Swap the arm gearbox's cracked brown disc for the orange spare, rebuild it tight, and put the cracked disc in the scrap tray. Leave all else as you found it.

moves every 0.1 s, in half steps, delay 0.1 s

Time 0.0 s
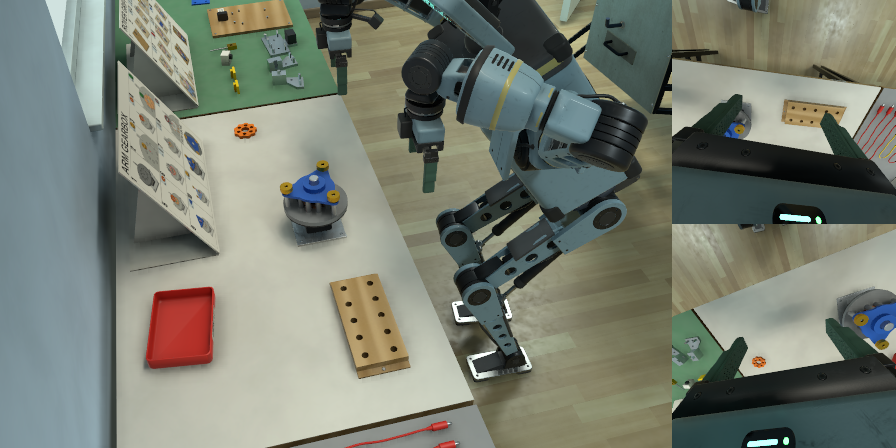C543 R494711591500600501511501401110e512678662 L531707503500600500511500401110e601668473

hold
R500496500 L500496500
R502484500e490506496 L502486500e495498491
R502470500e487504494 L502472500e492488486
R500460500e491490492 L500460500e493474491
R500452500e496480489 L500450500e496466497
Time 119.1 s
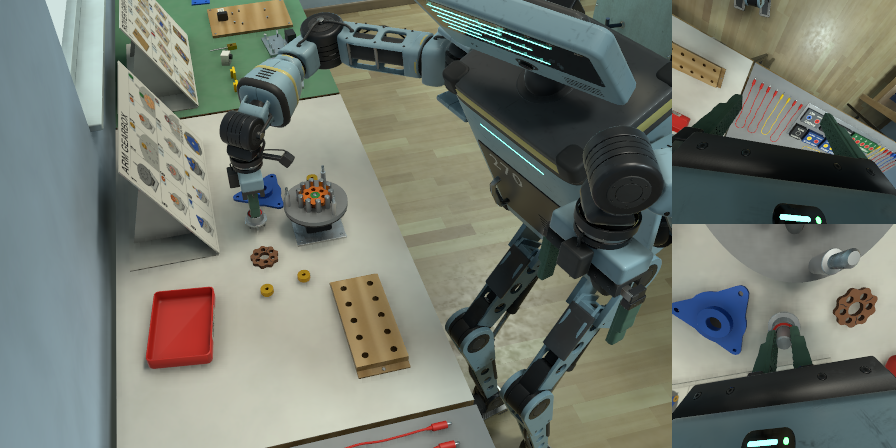C543 R445759536500600500521500402019e487691599 L567671390500600500547500412110e641637387

R500476500
R500460500
R502450500
R502444500
R500442500e500474500
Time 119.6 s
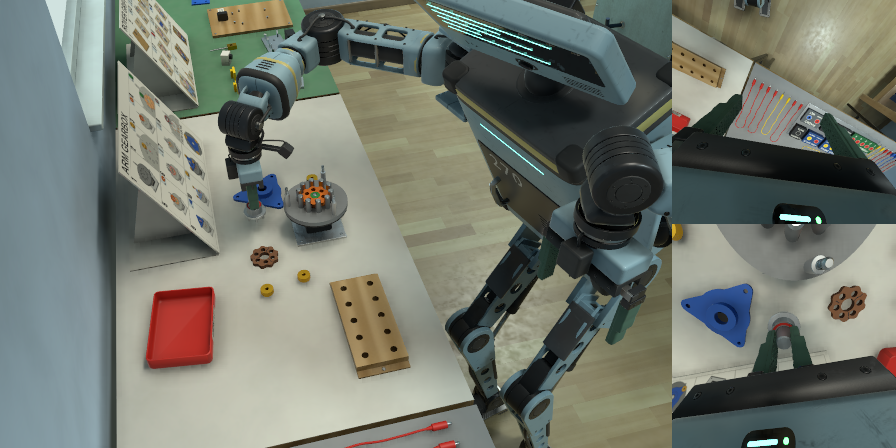C543 R445750536500600500521500402018e488688600 L567671390500600500547500412110e641637387

R500444500
R500442500
R500442500
R500442500
R514442498
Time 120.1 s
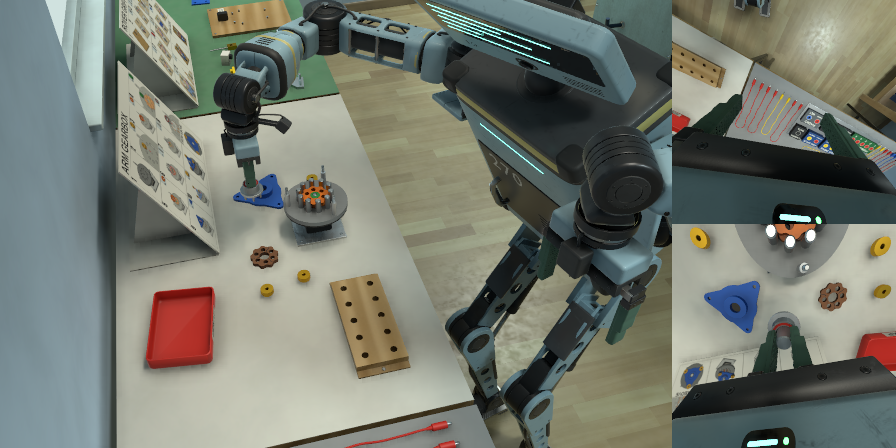C543 R445734536500600500521500402018e488682600 L567671390500600500547500412110e641637387

R537440496
R564450495
R588468493
R603482493e517490529
R605488494
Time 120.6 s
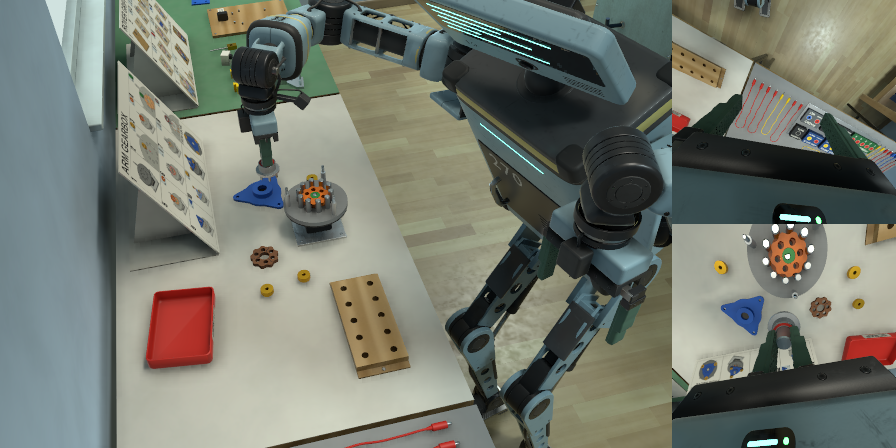C543 R461722535499600500521500402018e491678606 L567672390500600500547500412110e641637386

R590504493
R566532495
R539548499
R516544499
R504530499
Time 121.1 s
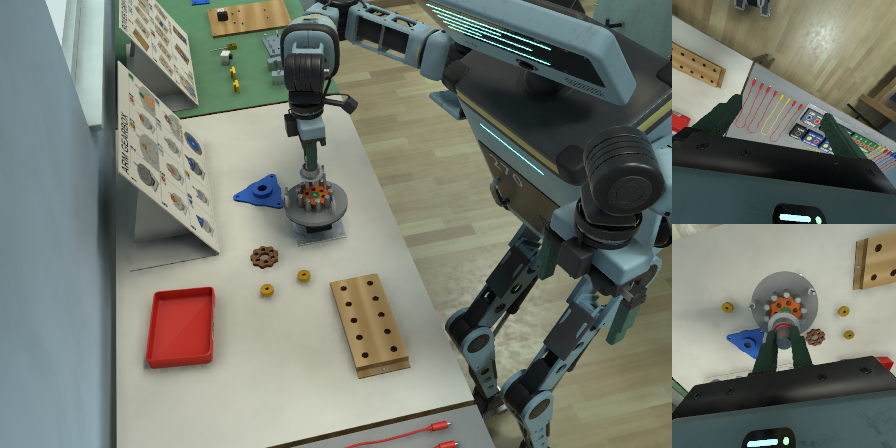C543 R479727534499600500521500402018e493680609 L567671390500600500547500412110e641637387

hold
R500502500
hold
hold
hold
R500512500
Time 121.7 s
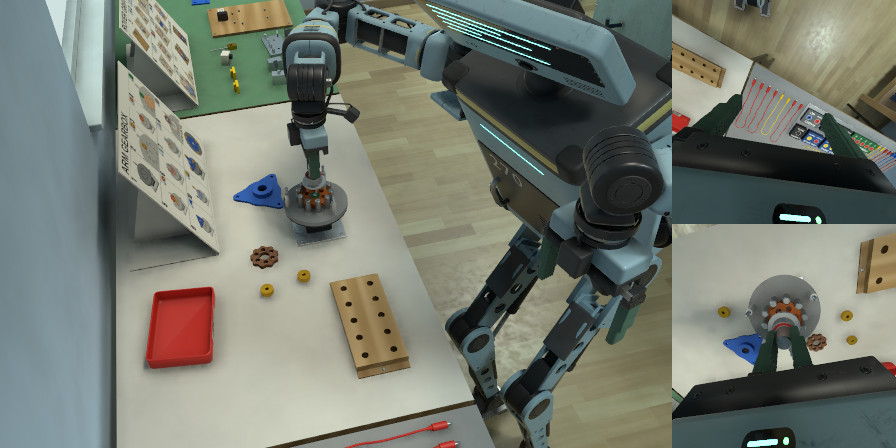C543 R479731534500600500521500402018e493682609 L567671390500600500547500412110e641637387

R500526498500498500500
R500532500
R500528500
R500524500
R500518500
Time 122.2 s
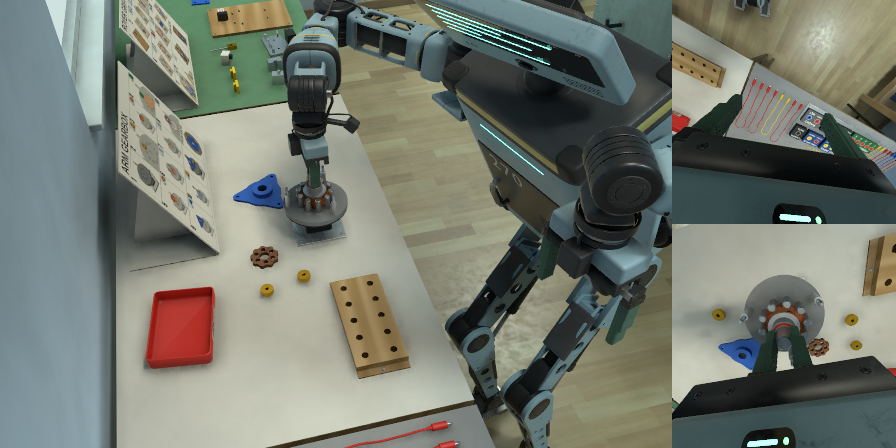C543 R479738534500600500522500402018e493684609 L567671390500600500547500412110e641637387

R500510500
hold
hold
hold
hold
R502500500
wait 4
R500500500500500500540
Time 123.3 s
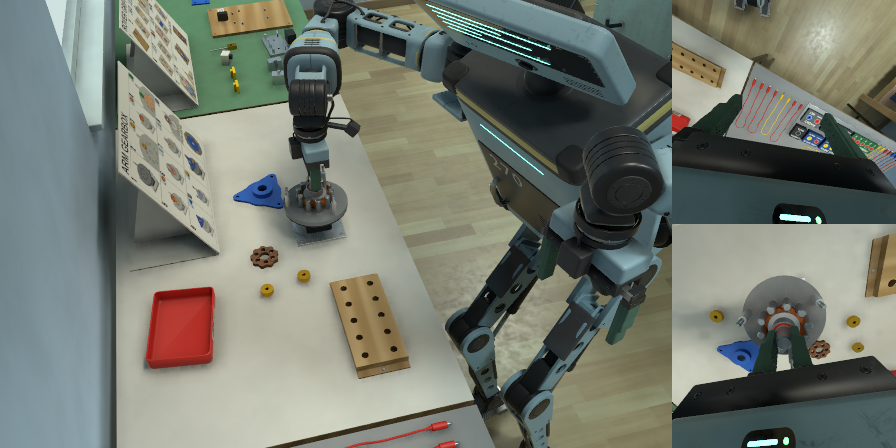C543 R479739534500600500522500402018e493685609 L567671390500600500547500412110e641637387

R500500500500500500540
R500500500500500500537
hold
hold
hold
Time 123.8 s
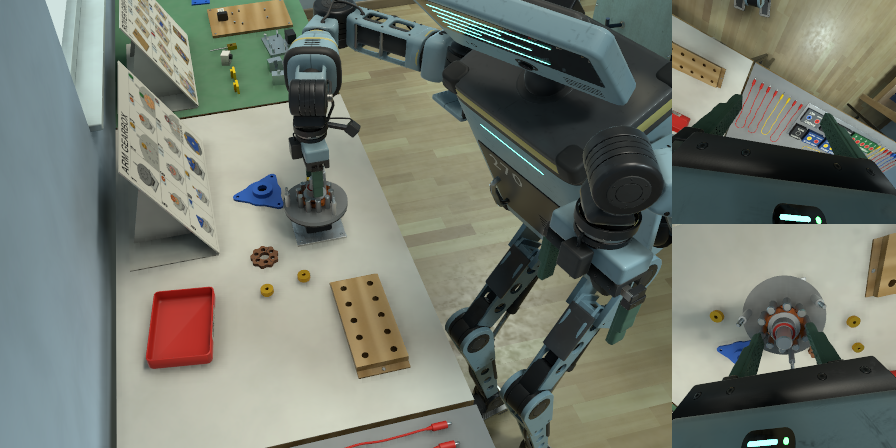C543 R479739534500600500522500402060e493685609 L567671390500600500547500412110e641637387

R500492500
R500478500e500484498
R495462503
R483450513
R464456530
R443476549
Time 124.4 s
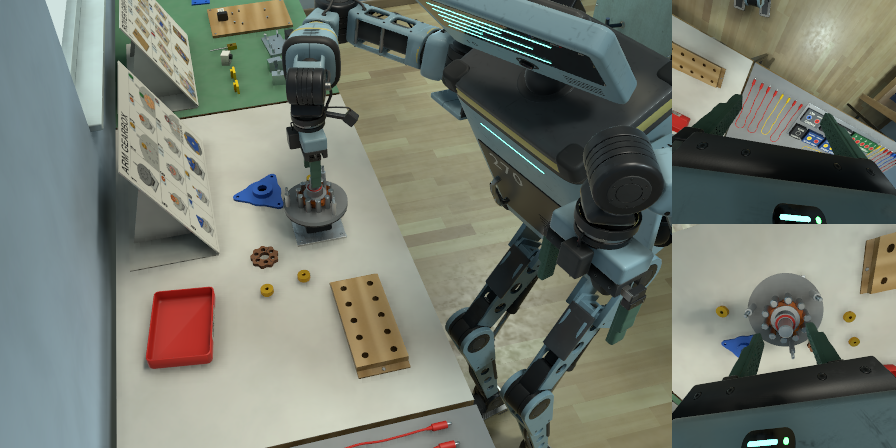C543 R477730536499600500522500402060e495681611 L567672390500600500547500412110e641636386

R431496561
R426502566
R424504566
R424504566
R431514559
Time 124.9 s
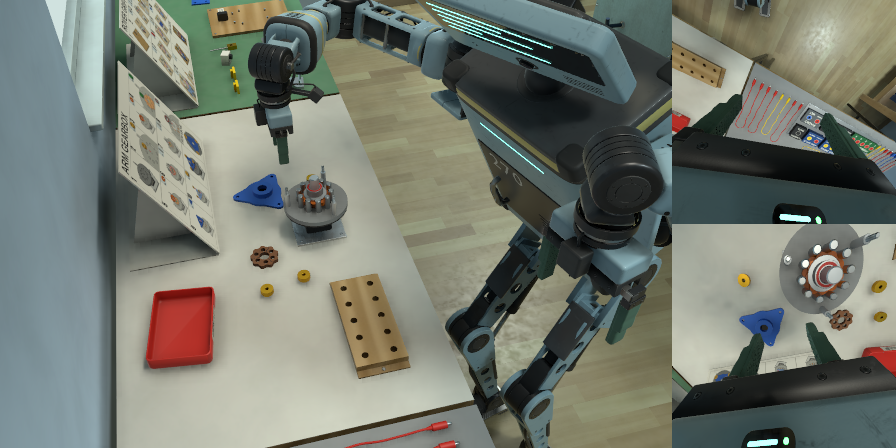C543 R458729553500600500522500402060e500683617 L567671390500600500547500412110e641637386

R442530551500502502500
R460554534
R479578517
R495594503e496512497
R500594500
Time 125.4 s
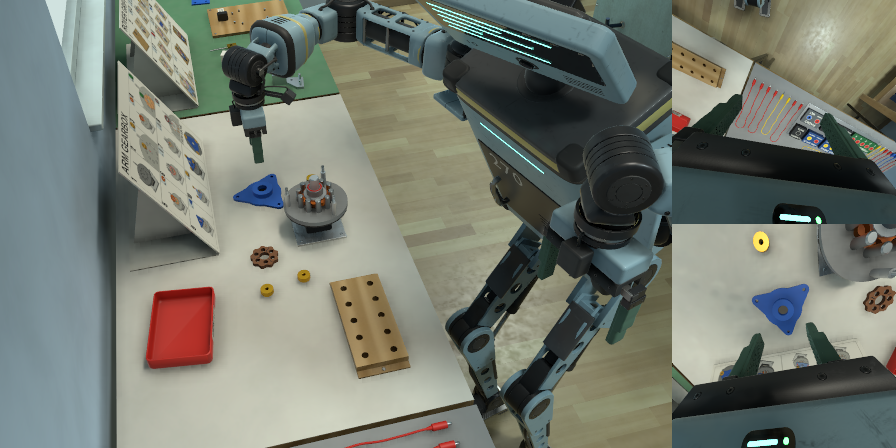C543 R447743563500600500521500402060e500687618 L567671390500600500547500412110e641637386

R500576500
R500554500
R500530500
hold
R500502500
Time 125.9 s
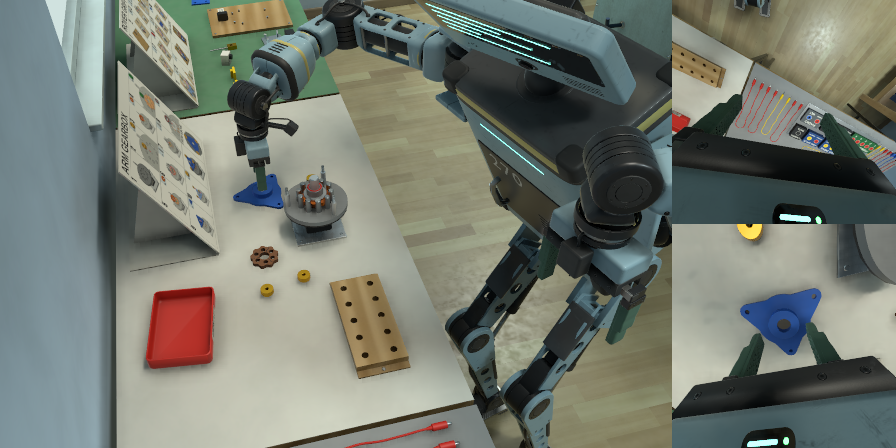C543 R447759563500600500521500402060e499689617 L567671390500600500547500412110e641637387

hold
hold
hold
R502510498
R502520498
R502528500
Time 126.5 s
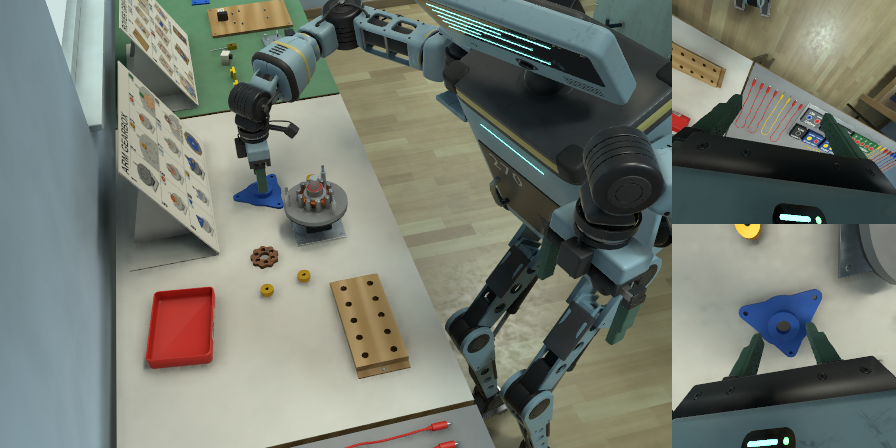C543 R447761562500600500521500402060e499690617 L567671390500600500547500412110e641637387

R500528500
R500524500
R500518500
hold
R500502500
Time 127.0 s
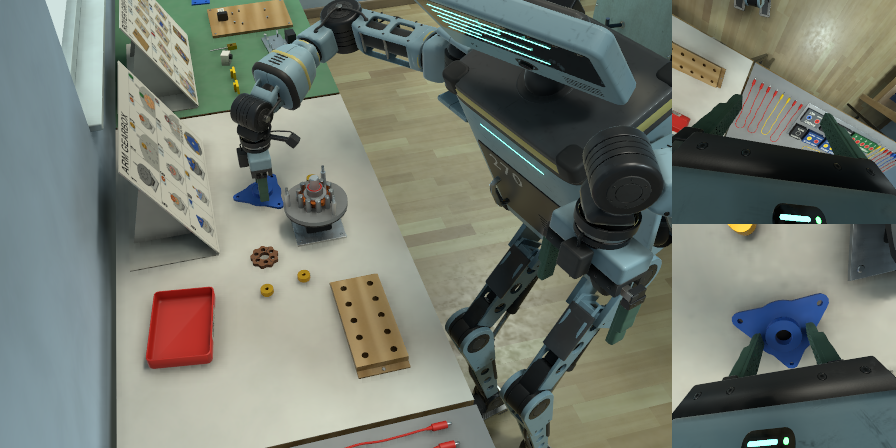C543 R447767562500600500521500402060e499691616 L567671390500600500547500412110e641637387

hold
hold
hold
R500500500500500500460
R500500500500500500460
R500500500500500500460
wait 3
R500500500500500500460
R500500500500500500490
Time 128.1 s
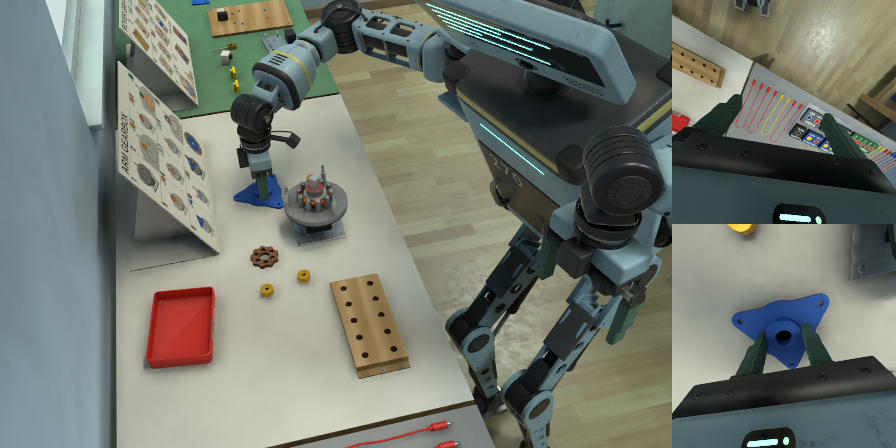C543 R447767562500600500521500402047e499691616 L567671390500600500547500412110e641637387

R500490500500500500490
R500476500500500500490
R500460500
R500448500
R500442500
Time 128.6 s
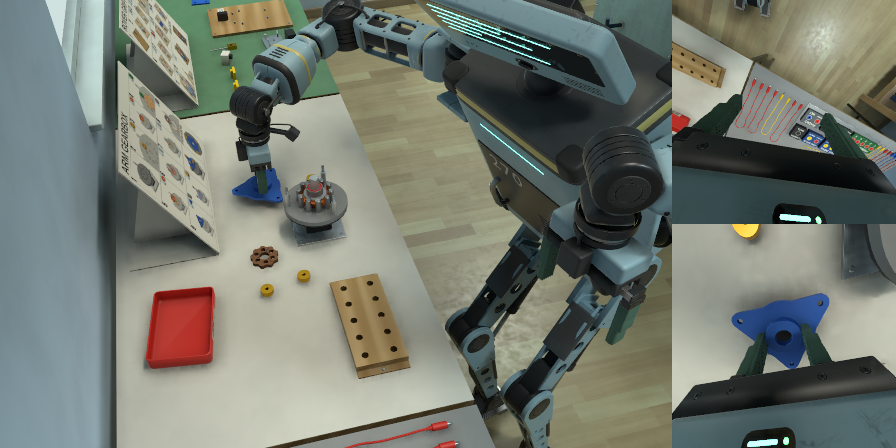C543 R447760563500600500521500402047e499690617 L567671390500600500547500412110e641637387

R500440500
R500440500
R500440500
R509436493
R522428481e498478500
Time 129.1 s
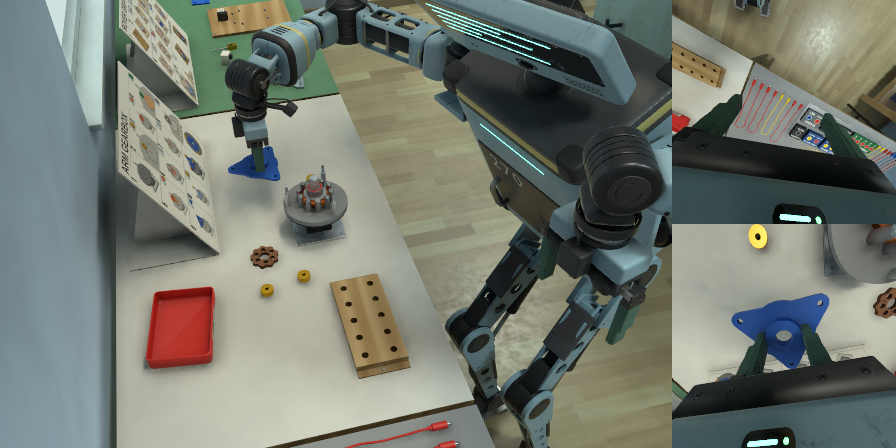C543 R448742562499600500521500402047e501686618 L567671390500600500547500412110e641637387

R541430462
R562442446
R574454436
R577458432
R577460432
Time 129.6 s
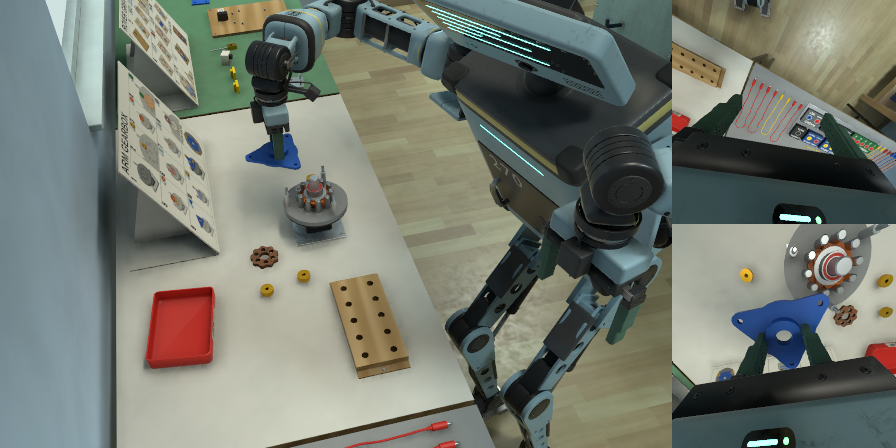C543 R464727548499600500521500402047e498682616 L567671390500600500547500412110e641637387

R577460432500498498500
R567478441
R550512456e482490475
R531536473
R512540488
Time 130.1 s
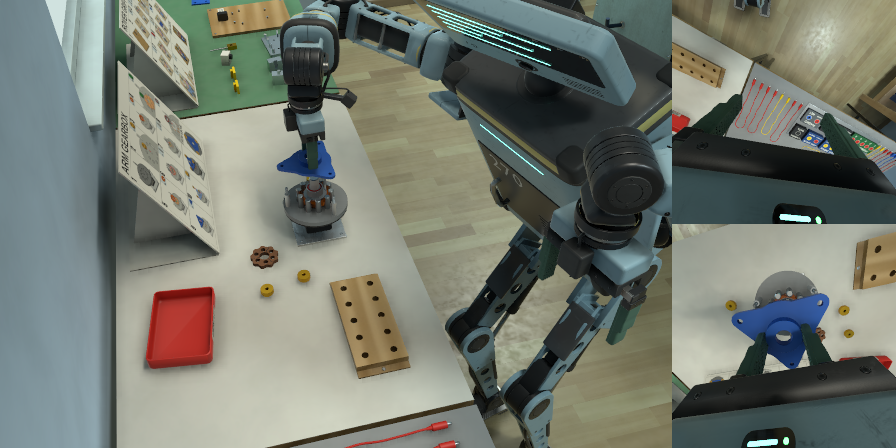C543 R479725534499600501522501402047e493679609 L567671390500600500547500412110e641637387

R502532498
hold
R500502500
hold
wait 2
R498510498500502500500
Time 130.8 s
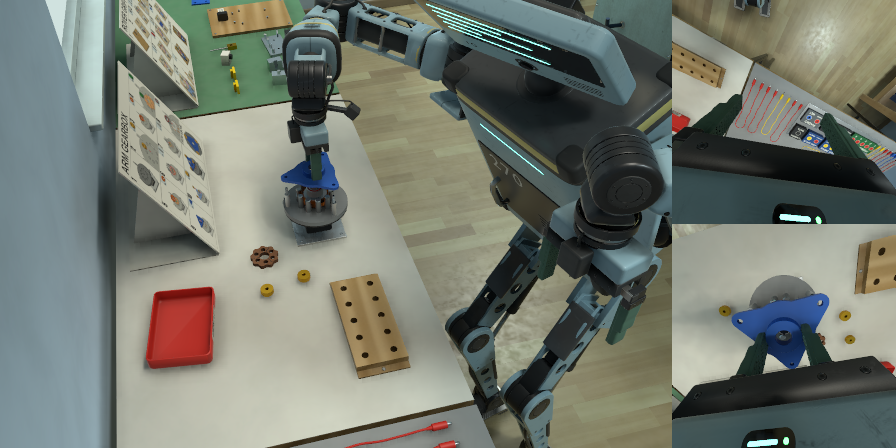C543 R480729534500600500522500402047e493681609 L567671390500600500547500412110e641637387

R498522498
R500530500
R500532500
R500528500
R500522500
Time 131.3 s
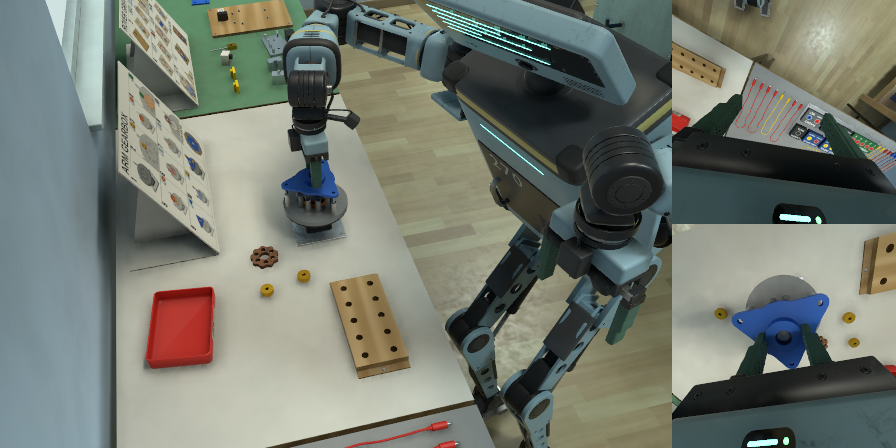C543 R479736533500600500521500402047e493683609 L567671390500600500547500412110e641637387

R500518500
R500514500
hold
R500502500
hold
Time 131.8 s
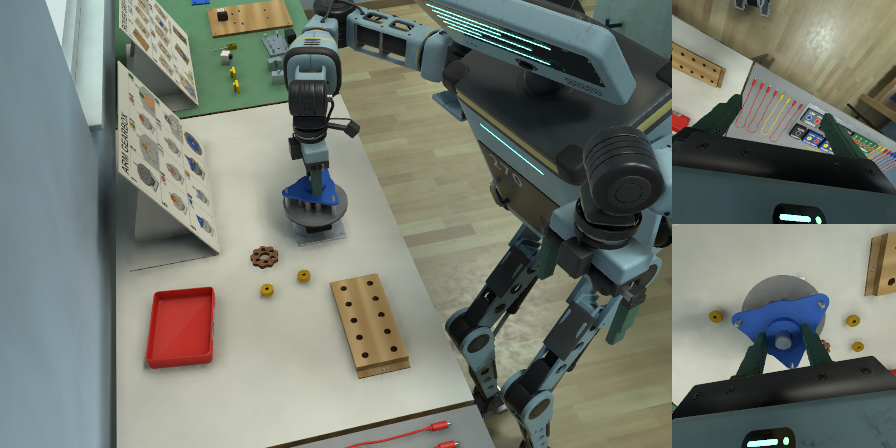C543 R479739533499600500521500402047e493684609 L567671390500600500547500412110e641637387

hold
hold
R500502500500500500511
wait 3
R500492500500502500500
R500476500500504500500
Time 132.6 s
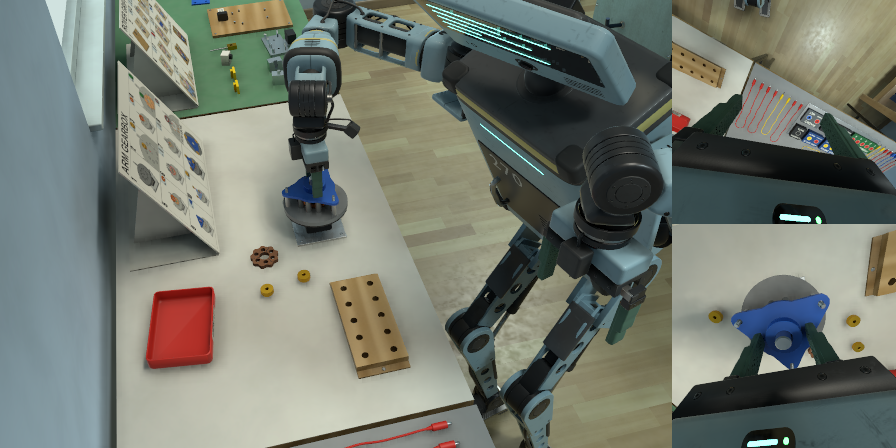C543 R479740533500600500521500402058e493684609 L567671390500600500547500412110e641637387

R497458493500506500500
R493442484500508500500
R482454464500508498500e478474464
R467484435500510500500
R456510415502510500500
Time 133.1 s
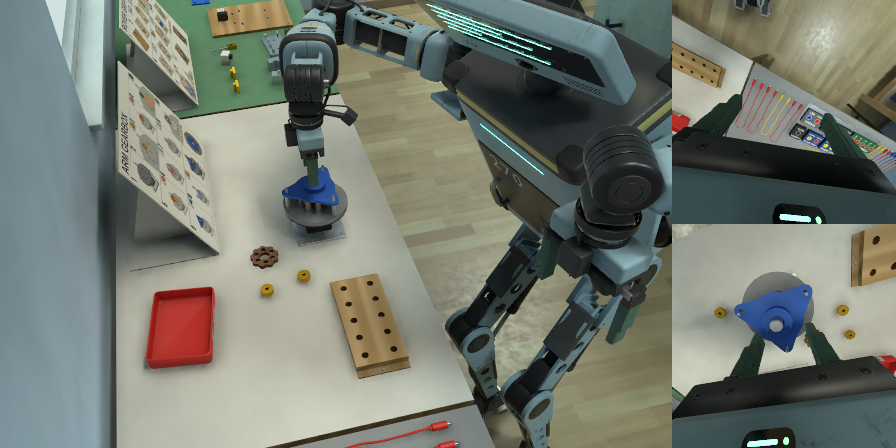C543 R476729528500600500515500401058e488679601 L567672390500600500547500412110e641637387

R453520409500510500500
R453524407500510500500
R451524406500510502500
R451524406500510502500e478504403
R451524406498510500500e485506402
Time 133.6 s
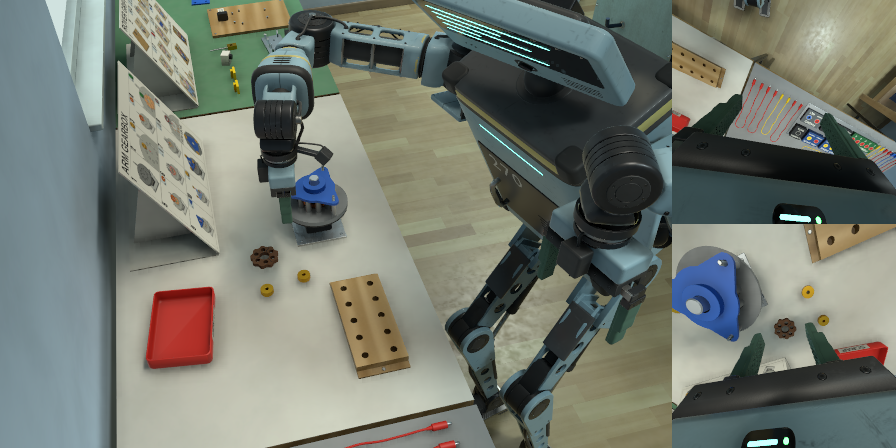C543 R465734505500600501506501400058e480680580 L567671390500600500547500412110e641637387

R454534415498510502500e490512407
R461554430500510502500
R473572455498510502500
R489590480498510502500
R496586497500508502500
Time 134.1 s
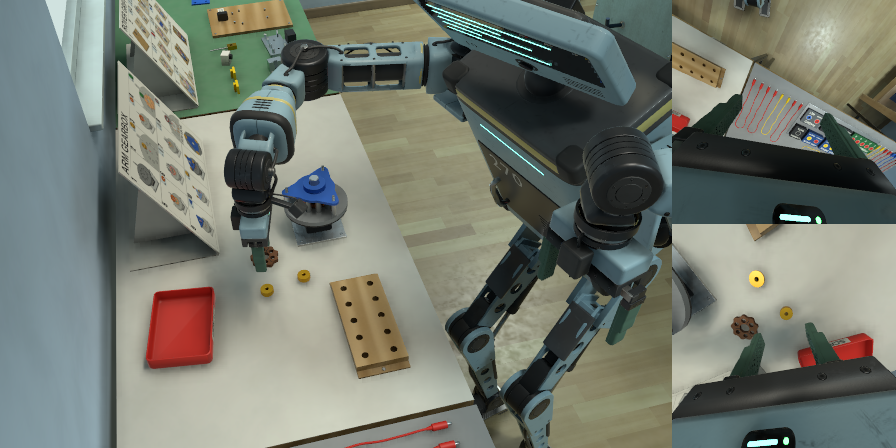C543 R454748485500600500495500400058e478688557 L567672390500600500547500412110e641637387

R500564502
R500534500
R500514500
hold
hold
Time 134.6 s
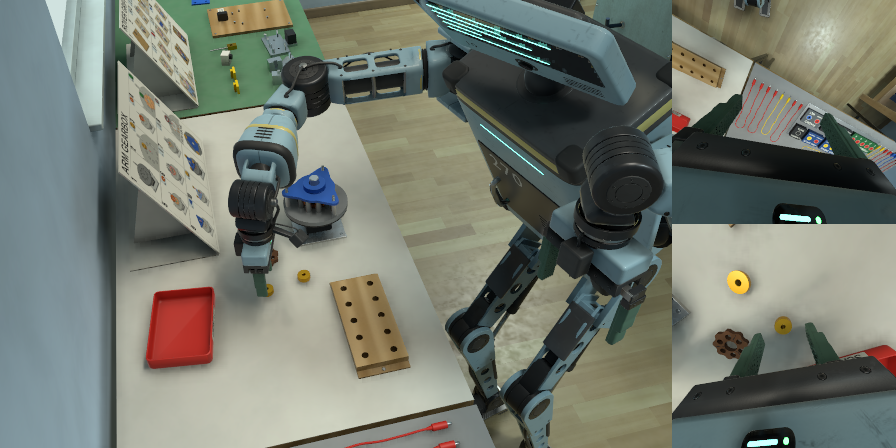C543 R453760485500600500492500400058e478693556 L567671390500600500547500412110e641637387

hold
hold
R502512500500500500482
R502522502
R502528502
R502528500
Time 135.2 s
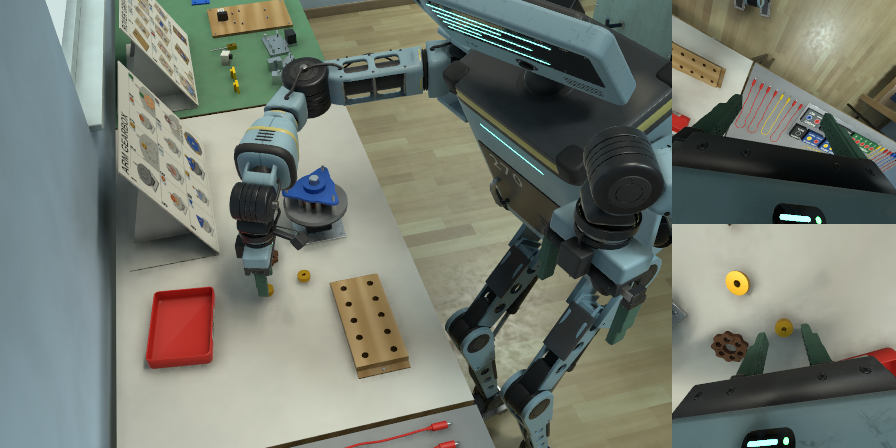C543 R454763485500600500493500400040e478694556 L567671390500600500547500412110e641637387

R502526500
R500520500
hold
R500504500
hold
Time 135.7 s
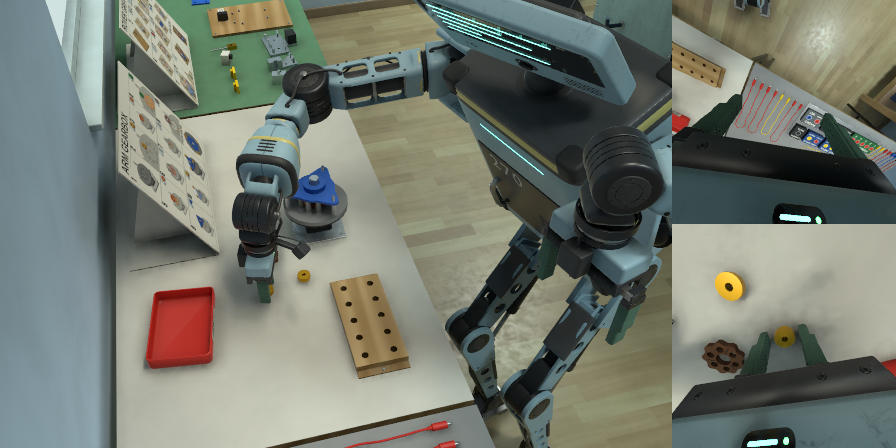C543 R454768485500600500493500400040e478697556 L567671390500600500547500412110e641637387

hold
hold
R500498500500500500460
hold
R500500500
hold
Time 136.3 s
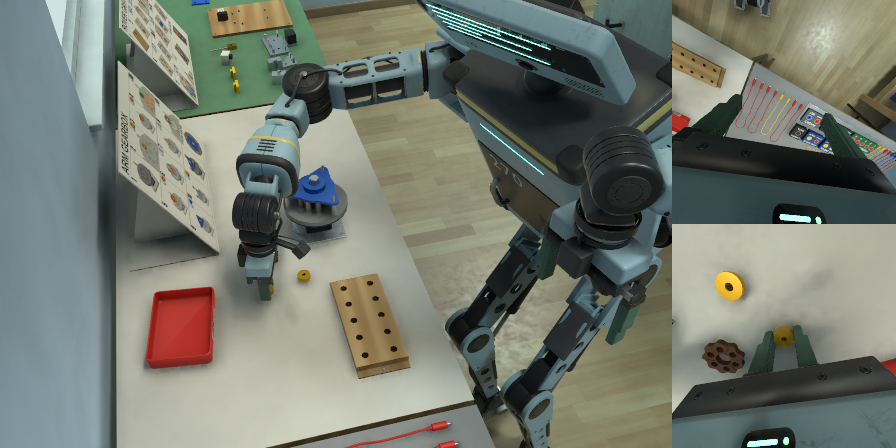C543 R454768485500600500493500400026e478697556 L567671390500600500547500412110e641637387

R500492500
R500480500
R505458505500504500500
R517434517500506500500
R531424534500508500500e498456548
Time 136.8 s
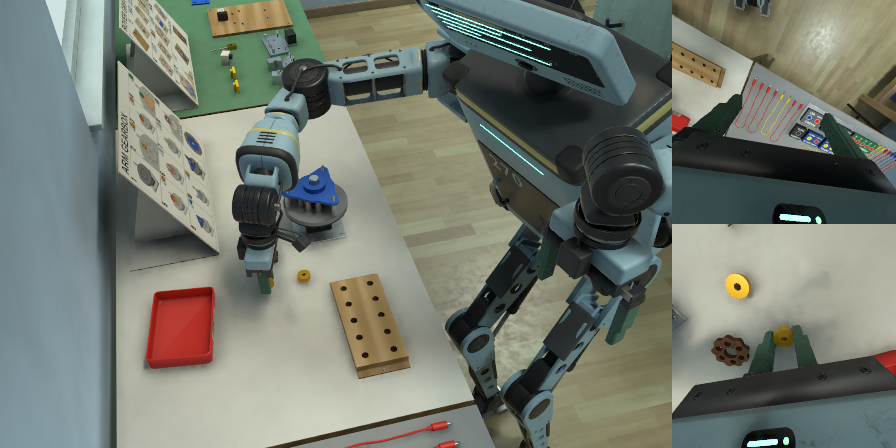C543 R455762486499600500491500400026e478694557 L567672390500600500547500412110e641637387

R546432551500510498500e501458565
R555440558500510498500
R558444561500508498500
R558442561500508498500
R558444563502510498500
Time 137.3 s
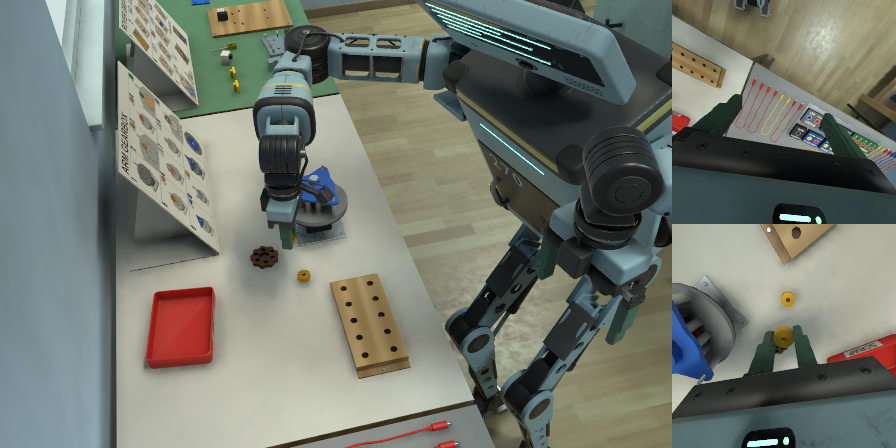C543 R470742501499600499482499402026e479683578 L567672390500600500547500412110e641637386

R558444563502510498500
R558442561500508498500
R556446561500508498500e523476557
R553452558500508498500e525474555
R545476546502508498500e520486546
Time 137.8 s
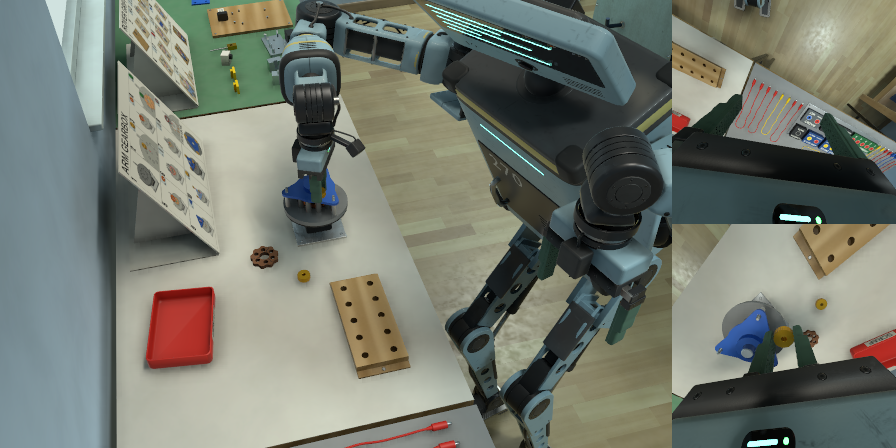C543 R485728518499600500474499403026e485677595 L567672390500600500547500412110e641637387

R531510532502508498500e513504531
R517534517500506498500
R505538507500504500500
R500526502
hold
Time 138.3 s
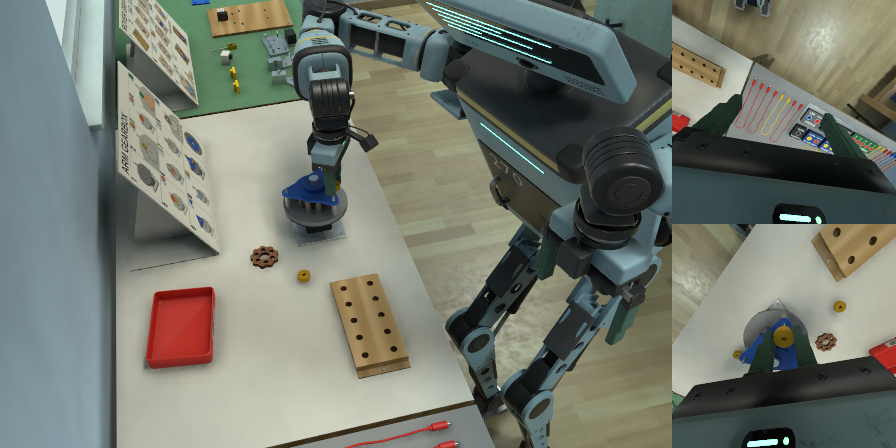C543 R490733522500600500469500405026e487679599 L567672390500600500547500412110e641636386

R500502500
hold
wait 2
R500508500
R500516500
R500518500
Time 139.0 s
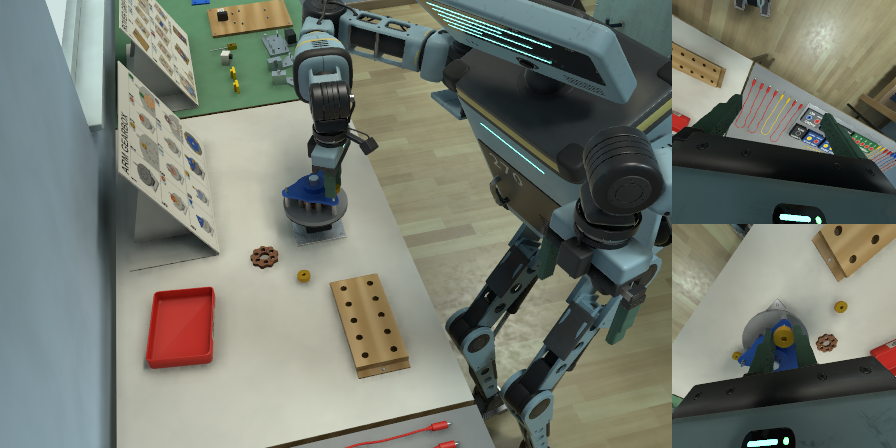C543 R489734522500600500469500405026e487680599 L567671390500600500547500412110e641636386

R500516500
R500514500
R500512500500504500500
R500508500500528498500
R500506500500556498500
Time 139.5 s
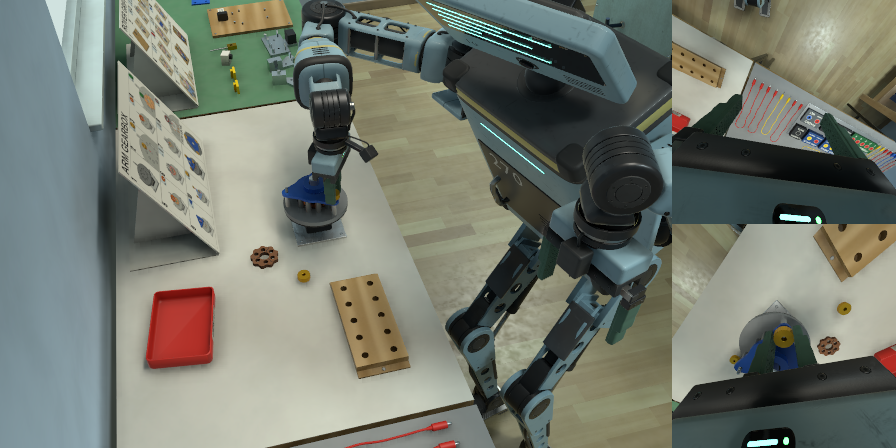C543 R489738522499600500466500406026e487682599 L567671390500600500547500412110e641636386

R500506500500568498500
R502506500500566500500e500498502
R502506500500542500500
hold
hold
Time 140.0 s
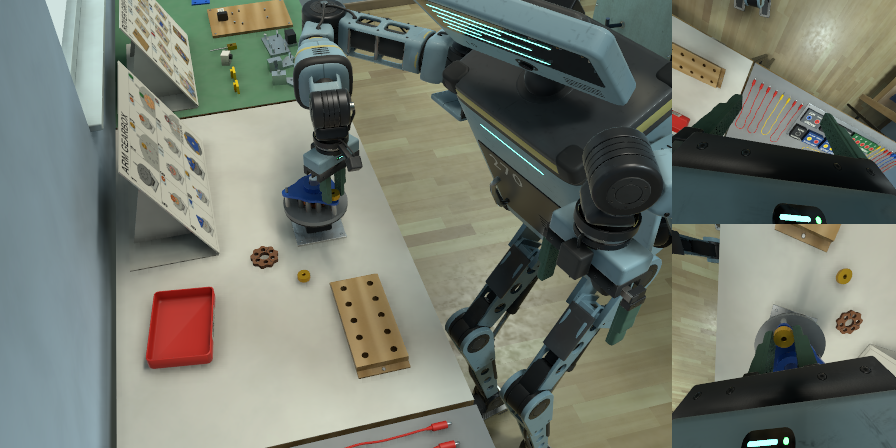C543 R489738522499600500426500432026e487682599 L567672390500600500548500412110e641637386

hold
hold
R500506500500500498510
R500506500500500498504
hold
hold
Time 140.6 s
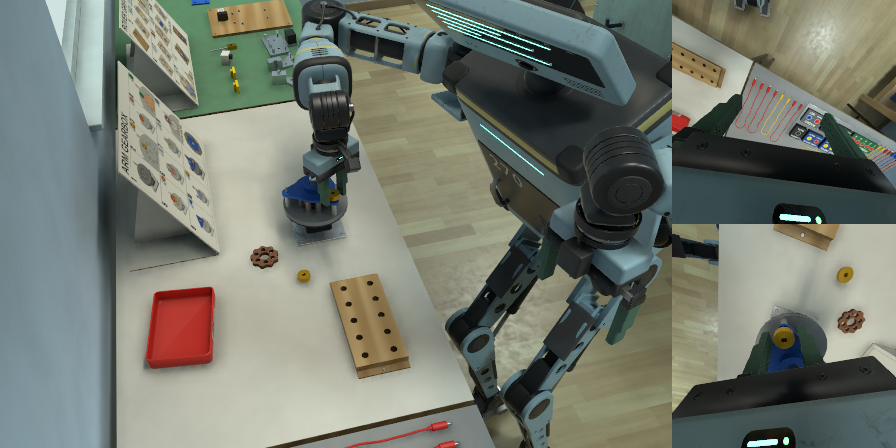C543 R489739522500600500426500433033e487682599 L567672390500600500547500412110e641637387

R496498510
R489494530
R481494527
R479496506500500500500
R495498473
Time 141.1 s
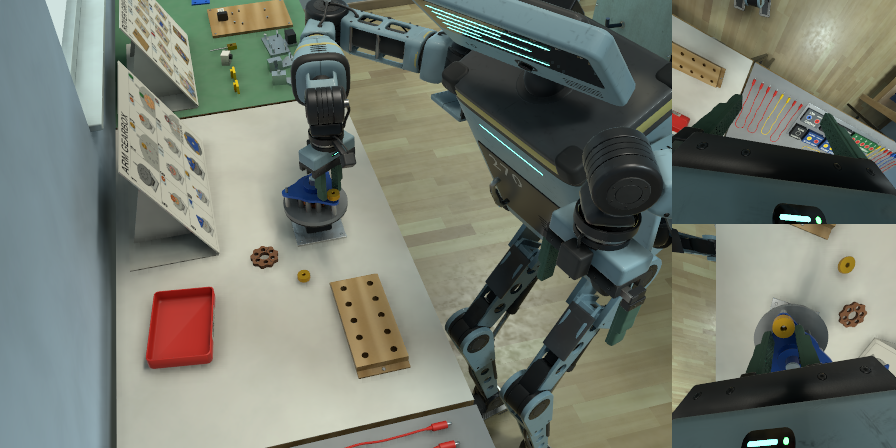C543 R486738526500600500426500433030e489682603 L567671390500600500547500412110e641637387

R530500444
R547500449e476492449
R536500478e493492484
R509500520e512496524
R468500555
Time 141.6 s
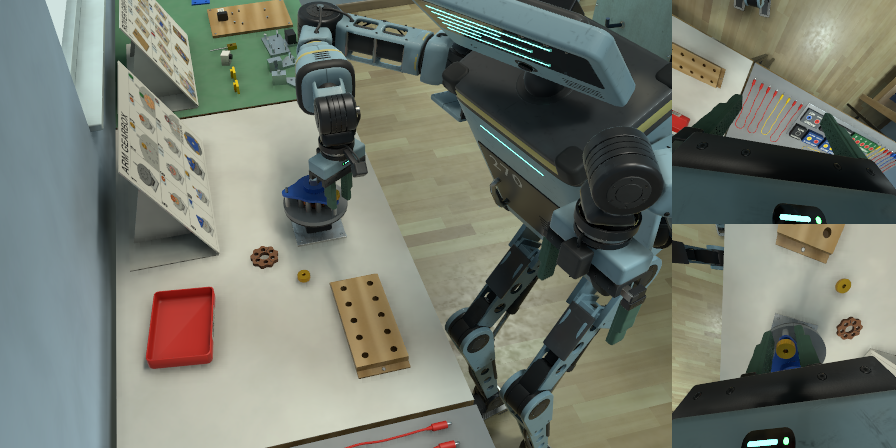C543 R493738518500600501426500433030e485681595 L567672390500600500548500412110e641637387

R453502551
R464502520
R494500479
R530500444
R547500449
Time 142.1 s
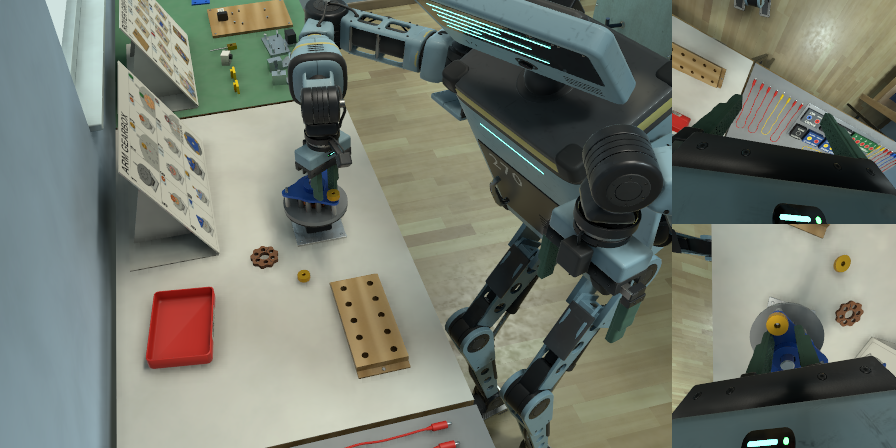C543 R486738525500600500426500433031e488682601 L567671391500600500547500412110e641637387

R536500478
R508500522
R470500556
R453500551e526502549
R464500522e508498514
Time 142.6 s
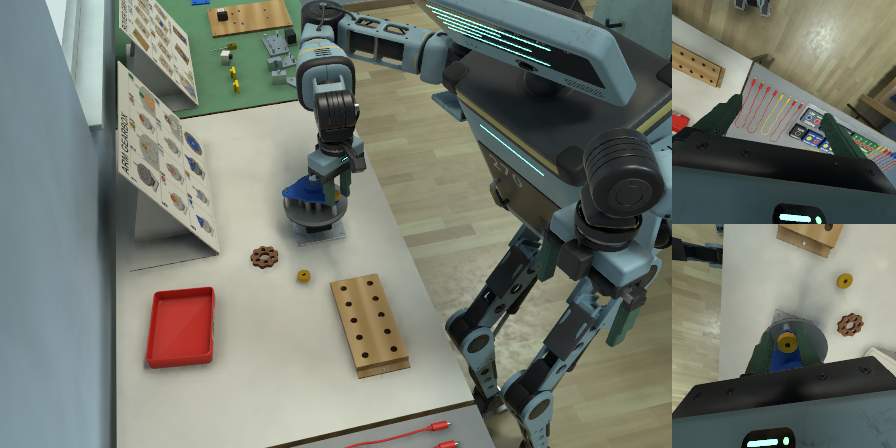C543 R490738523499600499426499433031e488683600 L567672390500600500548500412110e641637386

R492500478e486494473
R530500444e471494442
R548500447e476490451
R536500478e493494484
R506500521
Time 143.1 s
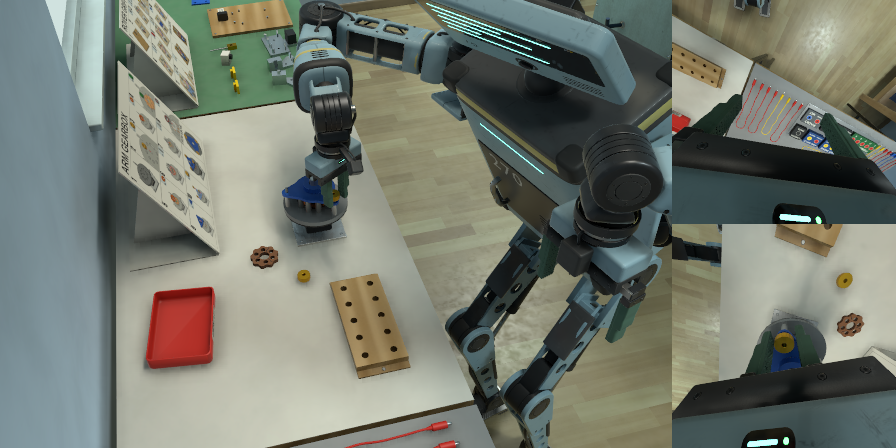C543 R491739519500600501426501433030e485681595 L567671391500600500547500412110e641637387

R470502556
R453500551
R464500522
R492500478
R530500444
